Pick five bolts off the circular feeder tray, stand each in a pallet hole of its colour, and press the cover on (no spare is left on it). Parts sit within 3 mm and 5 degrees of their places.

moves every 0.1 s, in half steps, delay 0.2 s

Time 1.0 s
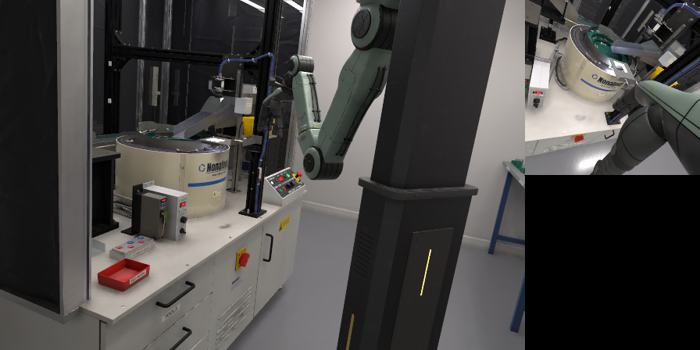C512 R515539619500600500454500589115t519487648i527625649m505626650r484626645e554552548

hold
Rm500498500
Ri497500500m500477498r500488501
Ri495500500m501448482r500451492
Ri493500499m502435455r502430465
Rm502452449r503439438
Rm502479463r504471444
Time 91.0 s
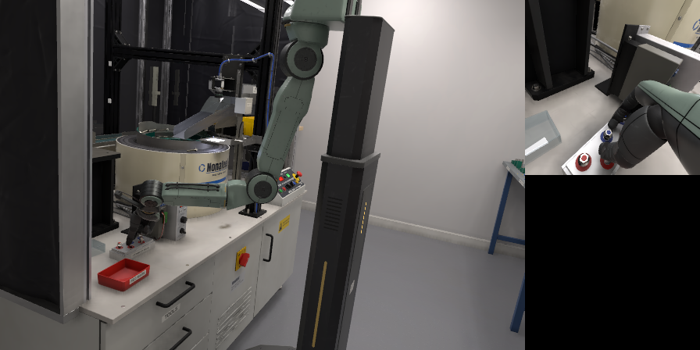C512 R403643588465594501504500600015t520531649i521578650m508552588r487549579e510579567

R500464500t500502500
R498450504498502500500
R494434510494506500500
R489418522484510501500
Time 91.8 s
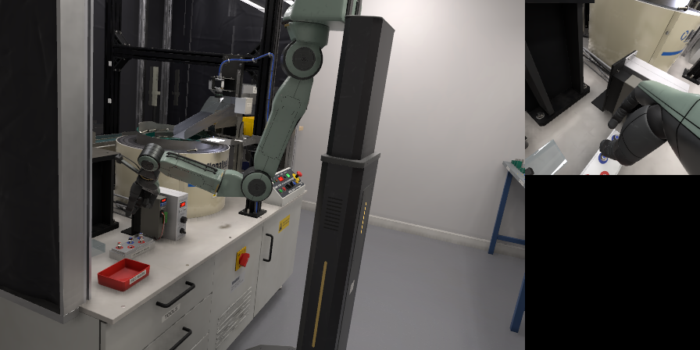C512 R400617593463592490514517598011t520535649i521578650m508552589r487549579e507578569

R450424564472536493500
R455432570490524496500
R467440577514504499500
R483450575530486503500
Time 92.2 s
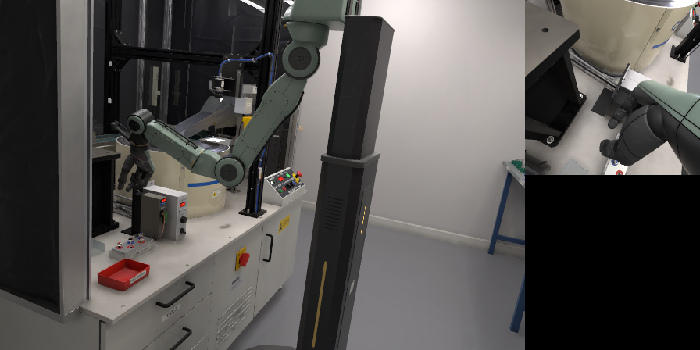C512 R390599606460589478538538584011t520535649i521578650m508552589r487549579e486570576

R496460562540474505500
R508468554544466502500
R514468548542462498500
R520468547540460495500
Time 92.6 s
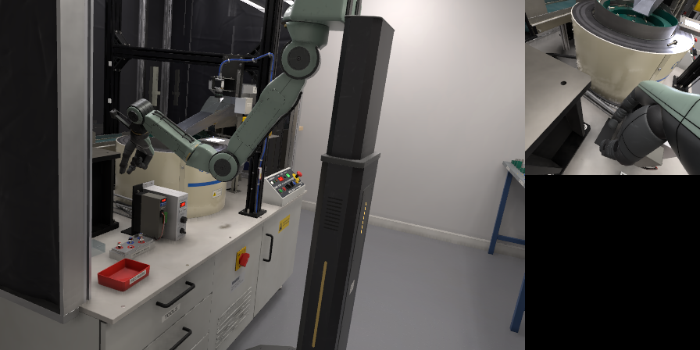C512 R387589622461592493526518595011t520535649i521578650m508552589r487549579e481567580

R524470547540458493500
R526472547536458489500
R530474549531456485500
R532476555525454483500
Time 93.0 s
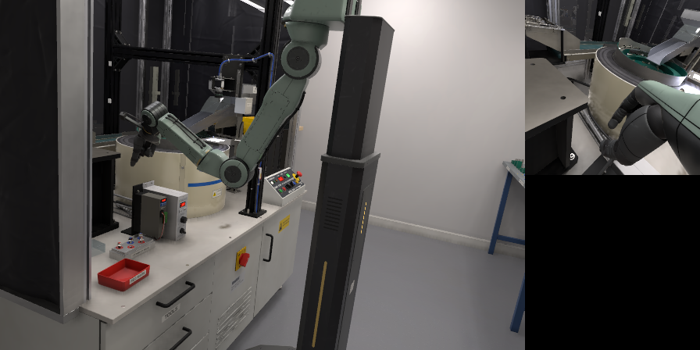C512 R391582633466594509494489599011t520535649i521578650m508552589r487549579e490572579

R532478559521452483500
R532478561517452485500
R530476561517452485500
R530474559518452487500
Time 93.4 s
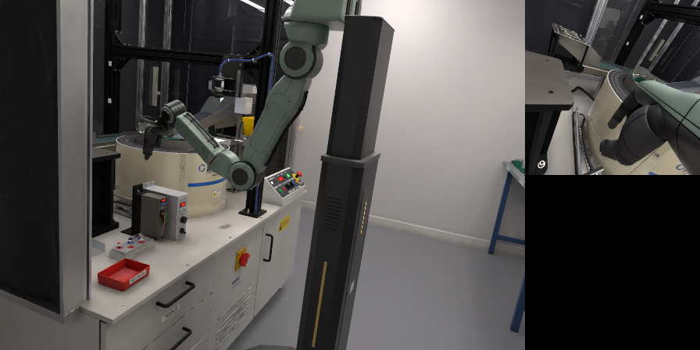C512 R399577646474595515457474587011t520535649i521578650m508552589r487549579e498574583

R530472557518452489500
R530472557520452489500
R530472559524452487500
R528476559525454485500
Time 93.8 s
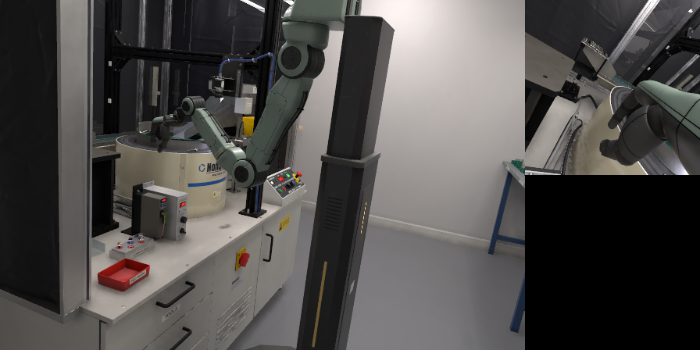C512 R405570659477595519426470560011t520535649i521578650m508552589r487549579e501574590

R526480557525454483500
R524488553525456481500
R520494551525458479500
R518504549525458477500
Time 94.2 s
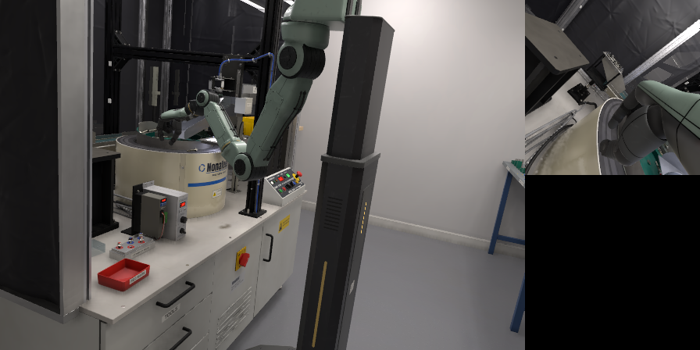C512 R412565673480593530407472524011t520535649i521578650m508552589r487549579e500571601

R516516545525458477500
R511530538519464479500
R509544524513476485500
R504546512508486492500
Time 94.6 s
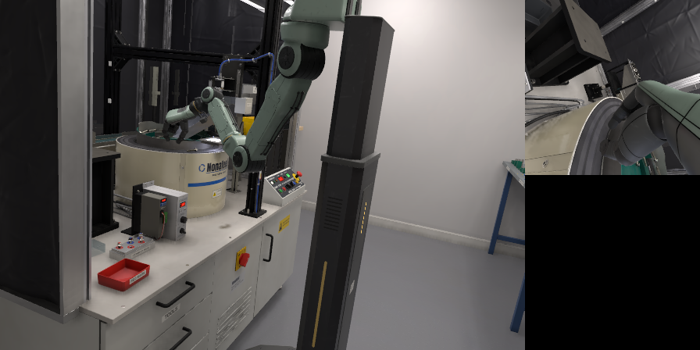C512 R416567684484589542401488488011t520535649i521578650m508552589r487549579e498566611

R502538504
R500524500
R500516498
R500514500
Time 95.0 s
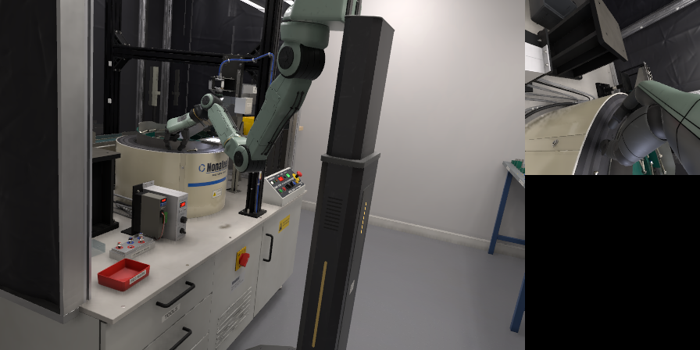C512 R417576687485588545403494479011t519535648i521578650m508552589r487549579e499566612

R500514502
Rt503499501
Rt504499501
hold
R488514500t505498501
R468514497
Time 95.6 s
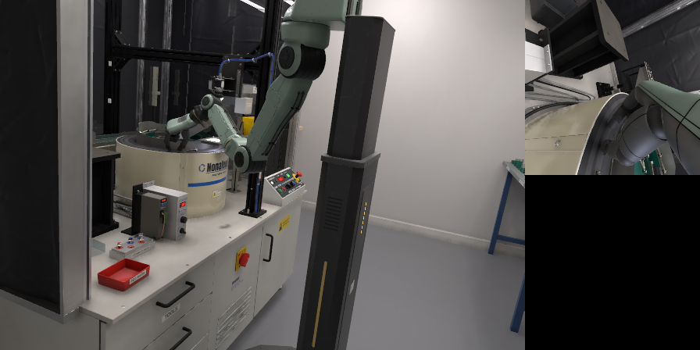C512 R417576686485588545402494479010t517536648i521578650m508552589r487549579e500566611

R446514496t506499501
R422514497
R410514501t508503500
R408514507t509505500
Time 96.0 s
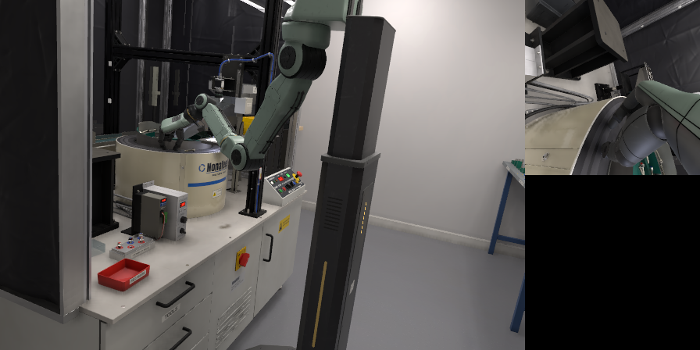C512 R409576686486588545402495479015t516531649i521578650m508552589r487549579e496565612

R408516515t509506500
R411516523t508505500
R417518529t507503500
R423518535
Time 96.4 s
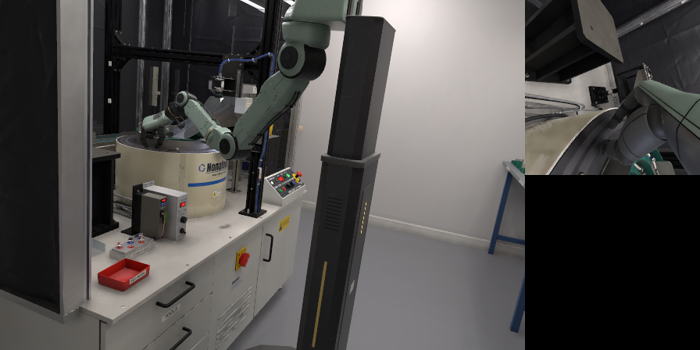C512 R389576688486588545402495479010t519536649i521578650m508552589r487549579e484557616

R429518537
R441518536t505496501
R453518536t505495501
R457518534t504493501
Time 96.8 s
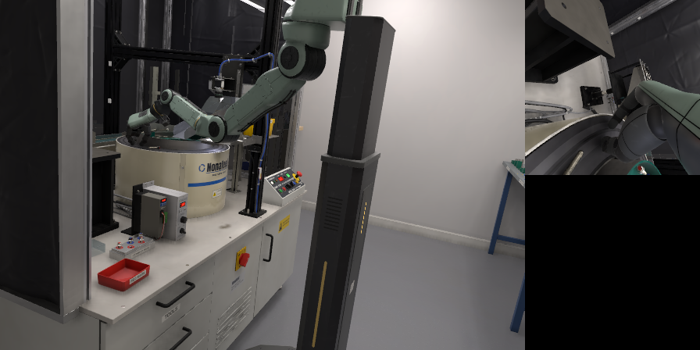C512 R373576696486588545402495479006t521540648i521578650m508552589r487549579e473543623

R463518533t504492501
R469518531t503491502
R481518525t503491502
R494518512t502490502
